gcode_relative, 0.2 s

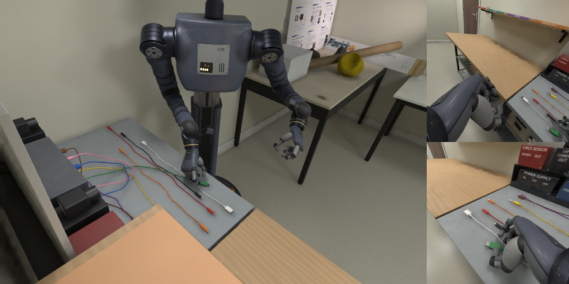R 344 -36 29, 22 46 -86, 90 -44 0, 13, tips 17 27 107, 17 67 108, 6 43 74, -10 40 66, -21 39 59. L 358 253 174, 24 -73 -65, -95 -31 0, 13, tips 17 -27 107, 17 -67 108, 6 -44 74, -10 -40 66, -21 -39 60. Base. Camera 1105 -101 786, -80 10 -59, 8 99 6

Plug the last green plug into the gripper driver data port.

T1 G91 G1 X-0.1 Y1.1 Z-4.1 A-0.2 B0.2 C0.1 S13.4
T2 G91 G1 X0.0 Y0.0 Z0.0 A0.0 B0.0 C0.0 S13.3
